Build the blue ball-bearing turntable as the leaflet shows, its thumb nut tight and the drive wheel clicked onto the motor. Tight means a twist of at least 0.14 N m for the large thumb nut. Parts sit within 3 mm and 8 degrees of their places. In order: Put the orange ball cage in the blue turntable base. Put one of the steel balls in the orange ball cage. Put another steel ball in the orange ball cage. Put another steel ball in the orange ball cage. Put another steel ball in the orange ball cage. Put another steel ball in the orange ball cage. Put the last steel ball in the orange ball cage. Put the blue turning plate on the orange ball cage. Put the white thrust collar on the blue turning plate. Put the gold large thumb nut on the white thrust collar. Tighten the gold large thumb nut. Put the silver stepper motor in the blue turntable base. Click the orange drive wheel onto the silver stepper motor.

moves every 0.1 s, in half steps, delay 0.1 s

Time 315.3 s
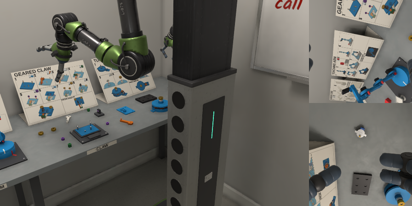C524 R523622710500600500578500437047t500467629i512531630m488531630e545552614 L380584545432556548545583467126t500575645i512426647m488426647e479568481

R499564498e500552504 L499564498e502554499
R499562498e499552503 L499564498e502554499
R501556497e501552502 L500560496e500554500
R501550497e500554500 L500552496e498554501
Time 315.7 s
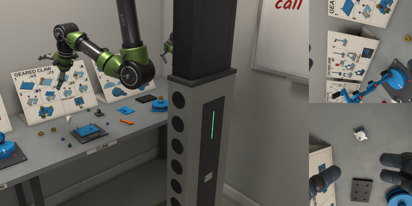C524 R523632711500600500578500437047t500467629i512531630m488531630e545561614 L380594545433556548546583467126t500575645i512426647m488426647e479576481

R500550496e500554500 L500552496e498554501
R499550496e500552500 L499552498e498554501
R499550496e499552503 L499552498e498552501
R499550498e499550503 L499552498e498552501
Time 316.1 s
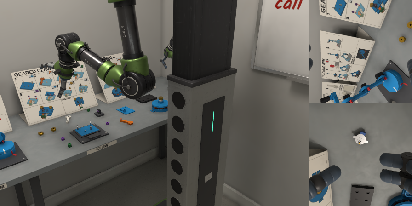C524 R523641710500600500578500437047t500467629i512531630m488531630e545570614 L380604545433556548545583467126t500575645i512426647m488426647e479585481

R499550498e501550502 L499550498e498552501
R501550497e501550502 L501550497e498552501
R501548497e501552502 L501548497e498552501
R501548497e501552502 L501550497e498554501
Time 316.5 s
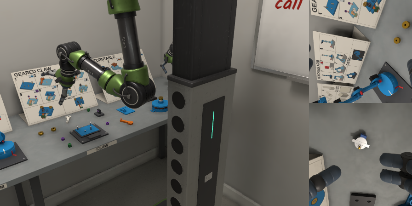C524 R523650710500600500578500437047t500467629i512531630m488531630e545579614 L380612545432556548545583467126t500575645i512426647m488426647e479594481

R499546498e500554500 L499548498e496554501
R499538498e500554500 L499542498e495556504
R499526498e500542500 L499528498e495542504
hold
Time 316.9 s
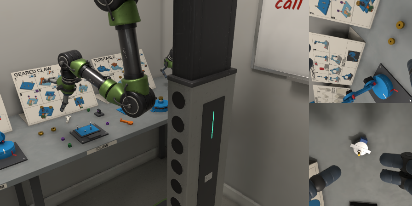C524 R523658710500600500578500437047t500467629i512531630m488531630e545588614 L380621545432556548545583467126t500575645i512426647m488426647e479603481

hold
hold
R501502497500506500500
R501506497500510500500
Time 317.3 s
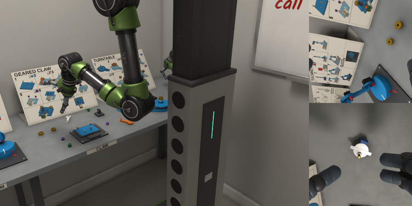C524 R523660710500600500578500437047t500467629i512531630m488531630e545591614 L380622545432556548545583467126t500575645i512426647m488426647e479606481

R501510497500518500500
R502512499500522500500
R500514500501528502500
R500514500500532500500
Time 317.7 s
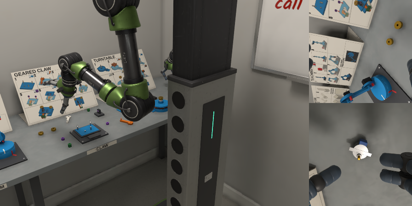C524 R524661710500600500572500431047t500467629i512531630m488531630e544591613 L380622545432556548545583467126t500575645i512426647m488426647e479606481

R499516496500536500500
R500516496500536500500
R500520496500534500500
R499524498500528500500
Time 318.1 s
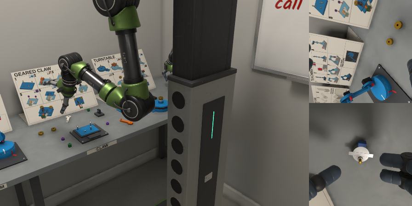C524 R524664710500600500557500418047t500467629i512531630m488531630e544592612 L380622545432556548545583467126t500575645i512426647m488426647e479606481

R497528499500522500500
R497526499502518499500
R499522496502514499500
R500516496502510499500
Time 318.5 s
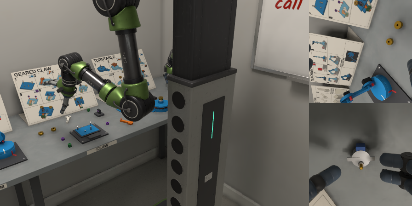C524 R523669711500600499544500410047t500467629i512531630m488531630e543592612 L380622545432556548545583467126t500575645i512426647m488426647e479606481

R500510496
hold
hold
R501498497
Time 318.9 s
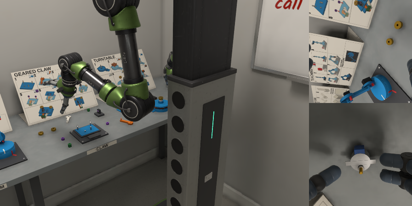C524 R523671710500600500540500409047t500467629i512531630m488531630e542593611 L380622545432556548545583467126t500575645i512426647m488426647e479606481

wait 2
R501500497
R500502500
R500506500
R498508501
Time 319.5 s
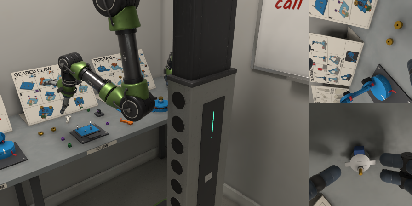C524 R523672710500600500541500409047t500467629i512531630m488531630e542593611 L380622545432556548545583467126t500575645i512426647m488426647e479606481

R499510498
R500508500
R500508500
R500508500
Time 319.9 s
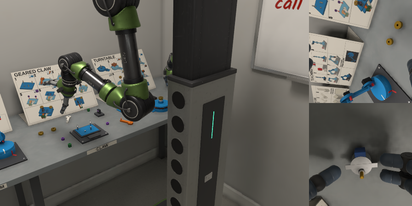C524 R523673710500600500541500409047t500467629i512531630m488531630e542592612 L380622545432556548545583467126t500575645i512426647m488426647e479606481

R499508498
R499506498
R501506497
hold
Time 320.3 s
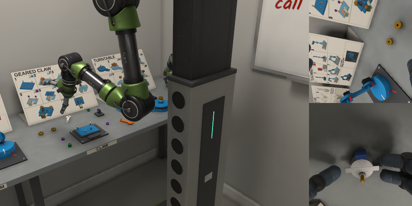C524 R523675711500600500541500409047t500467629i512531630m488531630e542591613 L380622545432556548545583467126t500575645i512426647m488426647e479606481

R501502497
hold
hold
hold
R499498498t500503500i500498500m500497500
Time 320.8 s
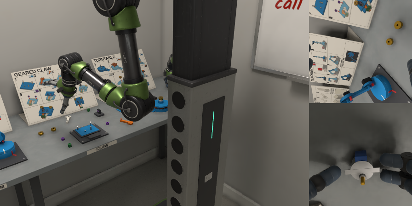C524 R523676711500600500541500409047t500467629i512531630m488531630e542591614 L380622545432556548545583467126t500575645i512426647m488426647e479606481

R498498501t500502500m500499500
R497498503t500502500i500497500m500497500
Ri500499500m500499500
Rt500503500i500498500m500498500
Ri500497500m500497500
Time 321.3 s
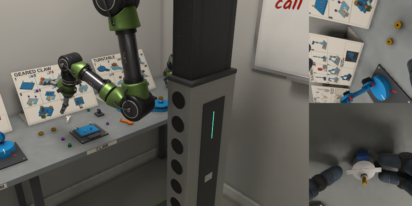C524 R523676711500600500541500409042t500470629i512529630m488529630e542590614 L380622545432556548545583467126t500575645i512426647m488426647e479606481

Rt500501500i500499500m500499500
Rt500503499i500497499m500497499
Rt500504500i500495500m500495500
Rt500504501
Rt500504501i500496501m500496501
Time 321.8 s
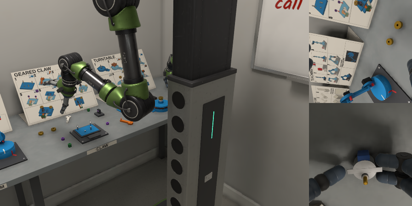C524 R523676711500600500541500409034t500474629i512525630m488525630e542590615 L380622545432556548545583467126t500575645i512426647m488426647e479606481

Rt500504501i500496501m500496501
R499498498t500501500i500499500m500499500
Rt500502498i500499499m500499499
Rt500504497i500497498m500497498
Rt500506497i500496498m500496498
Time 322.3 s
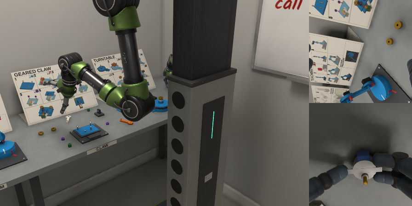C524 R523676711500600500541500409029t500476629i512522631m488522631e542590615 L380622545432556548545583467126t500575645i512426647m488426647e479606481

hold
Rt500505498i500496499m500496499
hold
Ri500496499
Rt500504499m500497499
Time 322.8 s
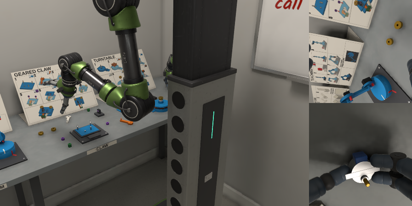C524 R523676711500600500541500409022t500480628i512520630m488520630e542590615 L380622545432556548545583467126t500575645i512426647m488426647e479606481

hold
hold
Rt500502500i500498500m500498500
Rt500500499i500499500m500499500
Rt500498500i500501500m500502500
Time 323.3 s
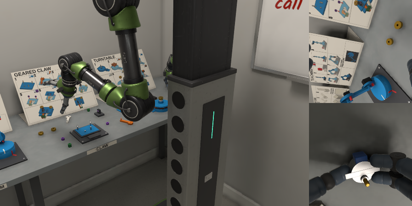C524 R523676711500600500541500409022t500480628i512519630m488519630e542590615 L380622545432556548545583467126t500575645i512426647m488426647e479606481

Ri500502500
hold
hold
Rt500498500i500502500m500502500
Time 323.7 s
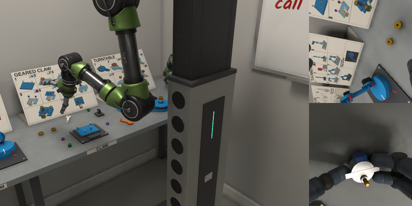C524 R523676711500600500541500409026t500478628i512521630m488521630e542590615 L380622545432556548545583467126t500575645i512426647m488426647e479606481

R500496500
hold
hold
Rt500498500i500502500m500502500
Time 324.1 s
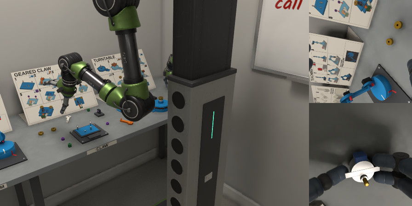C524 R523676712500600500541500409029t500477628i512523630m488523630e542590615 L380622545432556548545583467126t500575645i512426647m488426647e479606481

R497496499
R498496501t500496500i500504500m500504500
R496496501t500496500i500504500m500504500
R498498501t500495500i500505500m500505500
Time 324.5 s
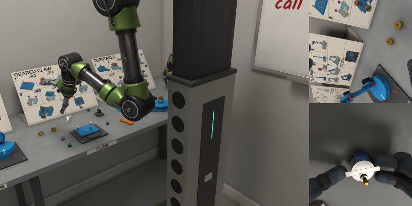C524 R523676712500600500541500409034t500474629i512525630m488525630e541590615 L380622545432556548545583467126t500575645i512426647m488426647e479606481

R496498501t500496501
Rt500498501
R497498503
hold
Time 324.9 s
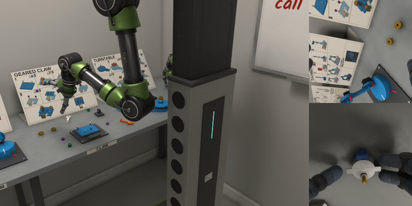C524 R522676713500600500541500409044t500469629i512530631m488530630e541589616 L380622545432556548545583467126t500575645i512426647m488426647e479606481

R499496503
hold
hold
hold
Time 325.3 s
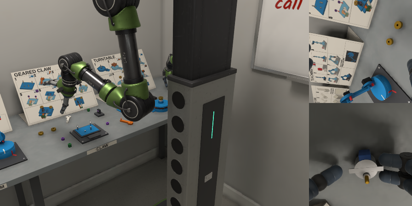C524 R522675713500600500541500409044t500469630i512530631m488530630e541588617 L380622545432556548545583467126t500575645i512426647m488426647e479606481

hold
R500498496t500503499i500498500m500498500
Rt500503500i500497500m500497500
R502500495t500502500i500499500m500499500
Rt500504499i500497499m500497500
Rt500501500i500499500m500499500
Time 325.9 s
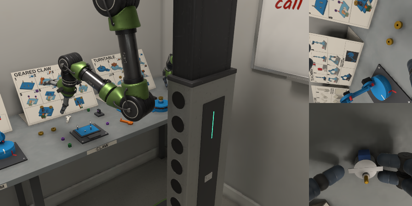C524 R522676713500600500541500409039t500472629i512528630m488528630e541589617 L380622545432556548545583467126t500575645i512426647m488426647e479606481

R500498496t500503499i500497500m500498500
Rt500499501i500500501m500500501
hold
hold
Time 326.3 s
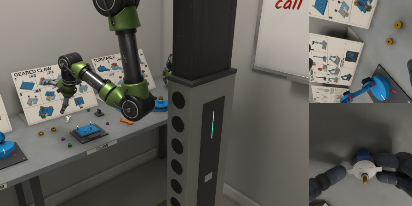C524 R522676713500600500541500409035t500474629i512526630m488527630e541589616 L380622545432556548545583467126t500575645i512426647m488426647e479606481

Rt500504500i500496500m500496500
Rt500505500i500495500m500495500
Rt500505500i500495500m500495500
Rt500505500i500495500m500495500
Rt500501499i500499499m500499499
Rt500503498i500498499m500498499
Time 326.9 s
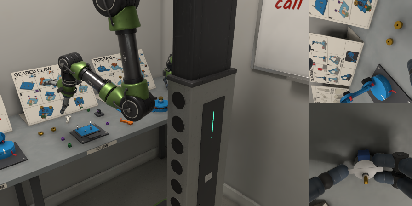C524 R522676713500600500541500409028t500477630i512522631m488522631e541589616 L380622545432556548545583467126t500575645i512426647m488426647e479606481

hold
Ri500497499m500497499
Rt500503499
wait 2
R499496498
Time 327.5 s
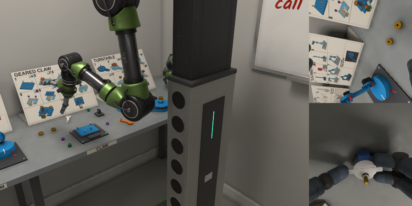C524 R522676713500600500541500409028t500477629i512522631m488522631e541589616 L380622545432556548545583467126t500575645i512426647m488426647e479606481

R499494498
R499488498
R501484497
R501480497
R502478495
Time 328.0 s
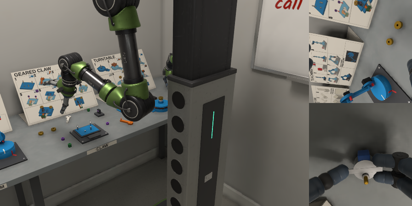C524 R522674713500600500541500409028t500477629i512522631m488522631e541589616 L380622545432556548545583467126t500575645i512426647m488426647e479606481

R500476496
R499474496
R499476498
R500478500
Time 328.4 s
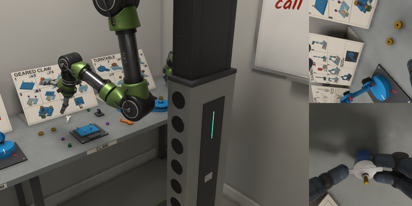C524 R522670712500600500540500409028t500477629i512522631m488522631e541591614 L380622545432556548545583467126t500575645i512426647m488426647e479606481

R500484500
R500490500
hold
hold
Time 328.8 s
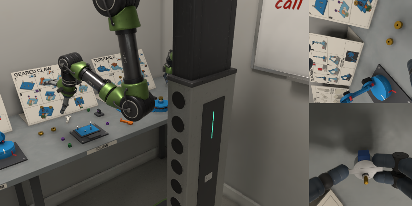C524 R522668713500600500541500409028t500477629i512522631m488522631e542591613 L380622545432556548545583467126t500575645i512426647m488426647e479606481

R500494487
R498490477500498500500
R498486460500496500500
R498482448500494500500
R498480432498494501500
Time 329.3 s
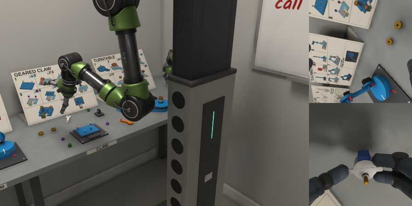C524 R522668711500600500541500409028t500477629i512522631m488522631e542593610 L380622545432556548545583467126t500575645i512426647m488426647e479606481

R497478424498494501500
R498480420500492500500
R497484418500490500500
R495488419500488500500
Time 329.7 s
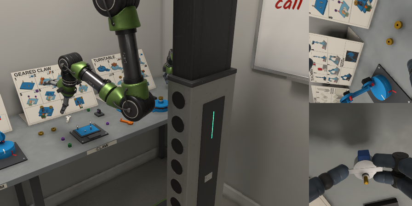C524 R522664700500600500544500410028t500477629i512522631m488522631e543600597 L380622545432556548545583467126t500575645i512426647m488426647e479606481

R493490419498490501500
R494494421498490501500
R496496420498490501500
R498496420500490500500
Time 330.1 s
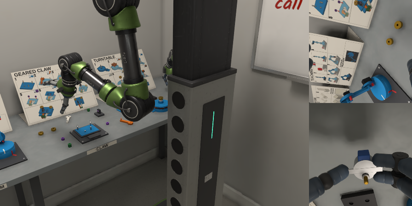C524 R521662685500600500550500414028t500477629i512522631m488522631e545604584 L380622545432556548545583467126t500575645i512426647m488426647e479606481

R497496418500490500500
R495496417500492500500
R495498417500492500500
R495498419500490500500
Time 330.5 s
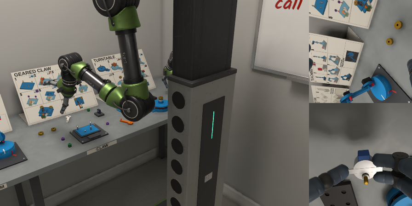C524 R520662671500600500555500417028t500477629i512522631m488522631e547607572 L380622545432556548545583467126t500575645i512426647m488426647e479606481

R497496418498490501500
R497496418498490501500
R498500420498490501500
R499510428
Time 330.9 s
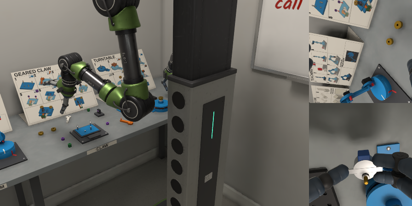C524 R520662658500600500560500420028t500477629i512522631m488522631e550608559 L380622545432556548545583467126t500575645i512426647m488426647e479606481

R500520438500496500500
R500524453
R500522466
R499514481
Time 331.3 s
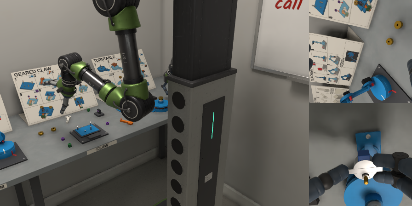C524 R519664647500600500562500422028t500477629i512522631m488522631e552607549 L380622545432556548545583467126t500575645i512426647m488426647e478606481

hold
hold
hold
hold
hold
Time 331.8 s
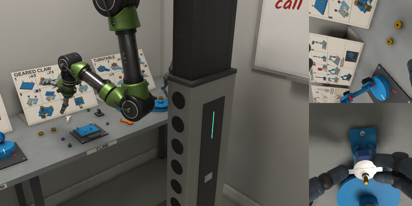C524 R519666644500600500562500422028t500477629i512522631m488522631e553607547 L380622545433556548545583467126t500575645i512426647m488426647e478606481

R502500499
R504504499
R504506500
R504508499
R504508499
R504510499
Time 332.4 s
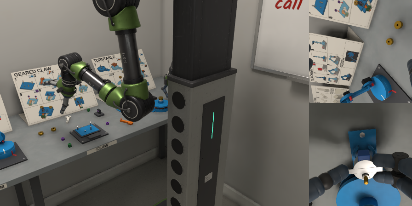C524 R520667645500600500562500422028t500477629i512522631m488522631e553607547 L380622545433556548545583467126t500575645i512426647m488426647e478606481

R504510499
R502510499
R500508500
R499506498
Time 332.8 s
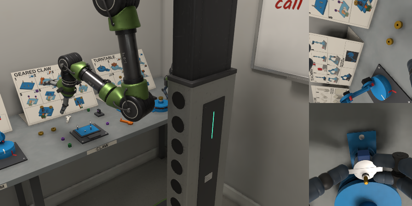C524 R520669644500600500562500422028t500477629i512522631m488522631e553607547 L380622545433556548545583467126t500575645i512426647m488426647e478606481

R499504498
R501504497
hold
hold
